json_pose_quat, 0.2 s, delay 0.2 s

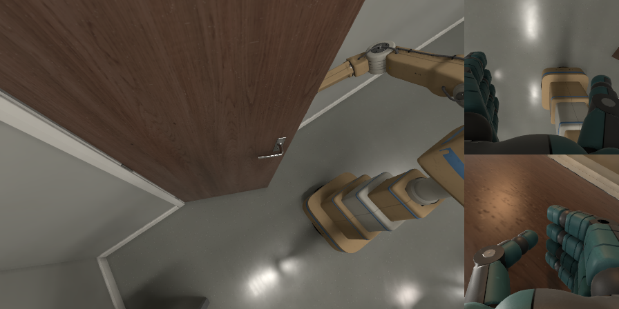R 448 -678 1258, 84 -1 54, 46 -52 -72, 12, tips 0 -19 179, 43 19 184, 14 19 184, -14 19 184, -43 19 184. L 654 241 995, 0 0 -100, 0 -100 0, 156, tips 0 97 180, 43 -93 183, 14 -93 183, -14 -93 183, -43 -93 183. Camera 826 -313 1934, -17 -33 -93, -83 56 -4
{"right": {"position": [0.448, -0.678, 1.258], "rotation": [0.429, -0.414, 0.240, -0.766], "gripper": 0.012, "thumb": [0.000, -0.019, 0.179], "index": [0.043, 0.019, 0.184], "middle": [0.014, 0.019, 0.184], "ring": [-0.014, 0.019, 0.184], "little": [-0.043, 0.019, 0.184]}, "left": {"position": [0.654, 0.241, 0.995], "rotation": [0.002, -1.000, 0.000, 0.001], "gripper": 0.156, "thumb": [0.000, 0.097, 0.180], "index": [0.043, -0.093, 0.183], "middle": [0.014, -0.093, 0.183], "ring": [-0.014, -0.093, 0.183], "little": [-0.043, -0.093, 0.183]}}

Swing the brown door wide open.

{"right": {"position": [0.456, -0.674, 1.262], "rotation": [0.428, -0.414, 0.242, -0.766], "gripper": 0.016, "thumb": [0.000, -0.021, 0.180], "index": [0.043, 0.019, 0.183], "middle": [0.014, 0.019, 0.183], "ring": [-0.014, 0.019, 0.183], "little": [-0.043, 0.019, 0.183]}, "left": {"position": [0.653, 0.241, 0.995], "rotation": [0.001, -1.000, 0.000, 0.001]}}
